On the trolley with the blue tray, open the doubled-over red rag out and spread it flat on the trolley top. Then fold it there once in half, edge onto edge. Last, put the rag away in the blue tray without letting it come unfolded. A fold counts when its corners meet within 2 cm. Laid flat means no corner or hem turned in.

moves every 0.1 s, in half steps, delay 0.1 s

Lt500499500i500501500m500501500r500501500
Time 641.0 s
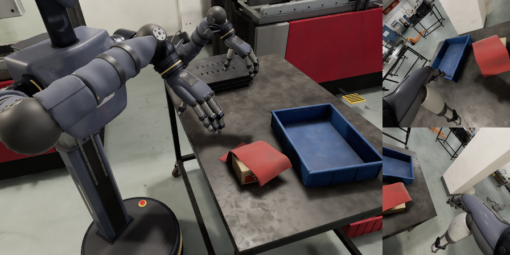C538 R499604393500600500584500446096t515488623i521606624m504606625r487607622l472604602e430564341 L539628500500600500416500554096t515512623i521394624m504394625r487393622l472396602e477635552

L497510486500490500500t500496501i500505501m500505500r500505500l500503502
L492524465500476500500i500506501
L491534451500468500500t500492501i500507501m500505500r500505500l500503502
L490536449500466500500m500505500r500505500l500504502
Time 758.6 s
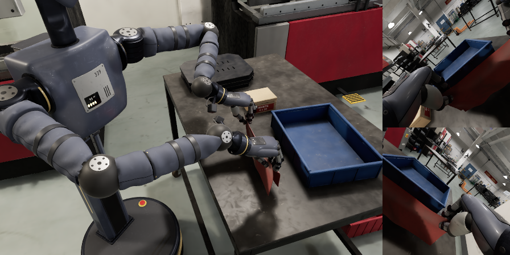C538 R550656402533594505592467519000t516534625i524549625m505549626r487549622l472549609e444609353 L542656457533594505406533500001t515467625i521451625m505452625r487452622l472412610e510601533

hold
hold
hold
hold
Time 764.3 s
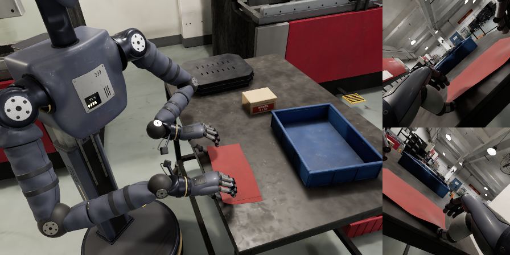C538 R513679396557582508580443517039t515518625i521572625m504572625r488573621l473575609e391665365 L505680452557582509418557502041t515484625i521428626m504428625r488427622l472425609e483653525

R481464488t500503499 L479466505t500495499e464520510
R482464491e488488474 L481466505500500500500e463520507
R486474492t500501500e492490476 L486472503t500498500e471516504
R493486495 L493486502
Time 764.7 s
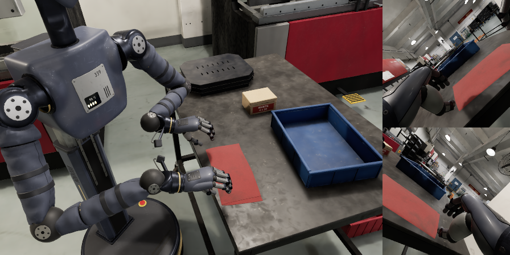C538 R510672394557582508580443517036t515521624i521572625m504572625r488573621l473575609e389663360 L501672453557582509418557502037t515479624i521428626m504428625r488427622l472425609e476657526

R498498499500500500500
L500500500
hold
hold
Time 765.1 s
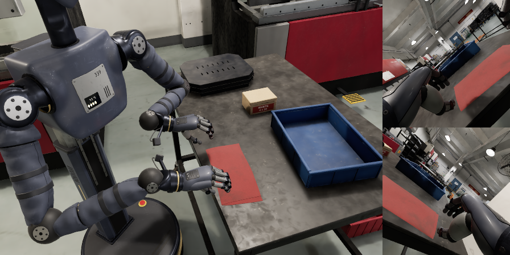C538 R510672393557582508580443517036t515521625i521572625m504572625r488573621l473575609e389663360 L501672453557582509418557502036t515479624i521428626m504428625r488427622l472425609e475657526

R483484489 L540488496497498507500t500503500i500496500m500497500r500496500l500496500e494502504
R466470478 L582476493494494517500t500507500i500493500m500493500r500493500l500493500e487506501
R459464473 L598470490492494521500e483514489
R456468475 L598468490492494521500e487518472
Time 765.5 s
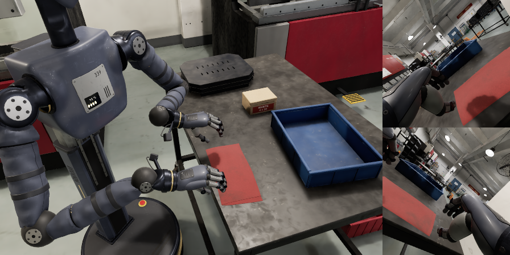C538 R504667390557582508580443517036t515521625i521572625m504572625r488573621l473575609e384661355 L514668452548587508412548497047t515484624i521422626m504422625r488421622l472419609e473659526

R454470476 L599470493495494519500e512508464
R454474476 L599470493495492519500e538494461
R452478475 L601472494493492519500e550486459
R450480474 L602474492492494521500e553482458
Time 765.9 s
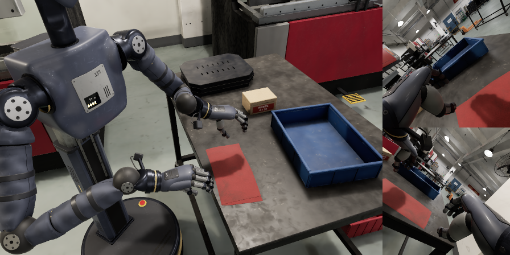C538 R493661385557582508580442517036t515521625i521572625m504572625r488573621l473575609e374657349 L535662450534594506407534490050t515486624i521421626m504421625r488420622l472418609e479659517

R448482474 L602478492492494521500e553480458
R447484476 L602482492495496519500
R449486476 L602490492497498520500
R450488479 L602494492497500520500
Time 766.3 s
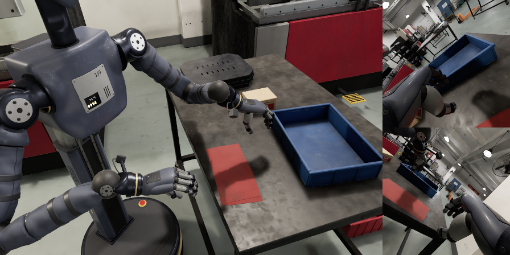C538 R482657379557582508580442517036t515521625i521572625m504572625r488573621l473575609e363651343 L556659448518598503403518486050t515486624i521421626m504421625r488420622l472418609e491653508

R452488480 L602498492497500520500
R458488480 L597502492497500518500
R464492482 L584502494496500516500
R469492486 L569502494497500514500
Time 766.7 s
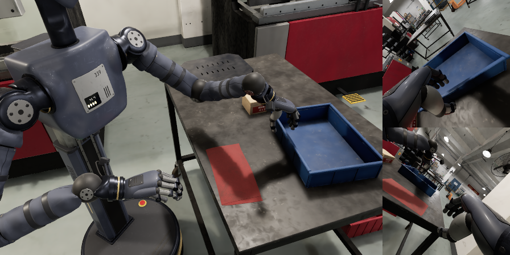C538 R473655375557582508580442517036t515521625i521572625m504572625r488573621l473575609e352642339 L576659446503600500401503486050t515486624i521421626m504421625r488420622l472418609e500645498

R481496493 L539502498
L513500499
hold
L500500500
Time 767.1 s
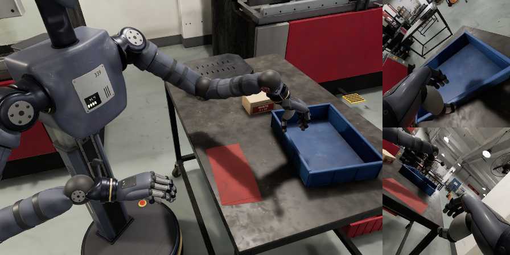C538 R470654374557582508580442517036t515521625i521572625m504572625r488573621l473575609e349640338 L581659446500600500401500486050t515486624i521421626m504421625r488420622l472418609e503642495

hold
hold
L496524505t500494500i500505500m500505500r500505500l500506500
L492546510
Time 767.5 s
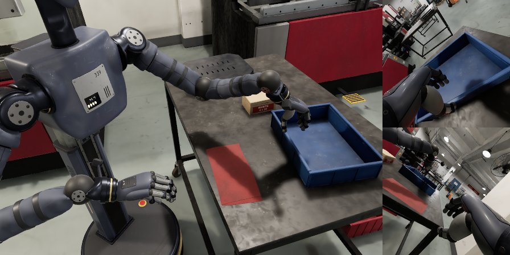C538 R470655374557582508580443517036t515521625i521572625m504572625r488573621l473575609e349640338 L581661446500600500401500486048t515485624i521422626m504421625r488421622l472420609e502643495

L495554509t500494500i500505500m500505500r500505500l500505500
L499546504t500496500i500506500m500505500r500505500l500505500
L498540499t500496500i500506500m500505500r500505500l500505500e493508508
L499530497t500496500i500506500m500505500r500505500l500505500
